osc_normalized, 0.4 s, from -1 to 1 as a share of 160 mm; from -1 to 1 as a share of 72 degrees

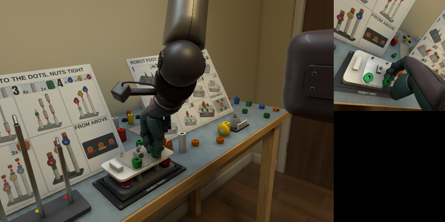R 433 107 77, 0 0 -100, 96 -27 0, 14, tips 15 29 124, 24 58 125, 6 60 124, -10 43 56, -22 42 51. Base. Camera 52 398 329, 71 -63 -31, -68 -73 -6

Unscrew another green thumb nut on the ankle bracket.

[0.007, 0.012, 0.000, 0.005, -0.002, 0.627, 1.00, 0.001, 0.005, 0.005, 0.000, 0.000, 0.000, 0.000, 0.000, 0.000, 0.000, 0.000, 0.000, 0.000, 0.000, 0.000, -0.001, -0.001, -0.001]
